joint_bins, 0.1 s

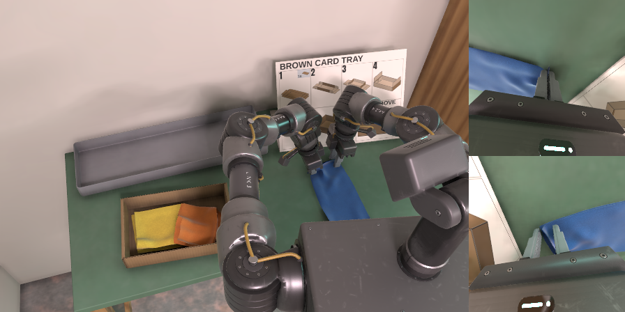R joints 83 -10 -127 34 -60 29 41, 634 -58 15, -4 8 -100, -98 -20 3, 25. L joints 82 3 -110 62 -55 6 73, 599 22 16, 4 -23 -97, 98 21 -1, 3. Torso joints 809. Base. Camera -242 295 1203, 61 -2 -79, -6 -100 -2

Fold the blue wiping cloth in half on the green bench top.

128 128 128 129 126 128 128 45 128 128 128 128 128 128 128 0 128 128 128 128
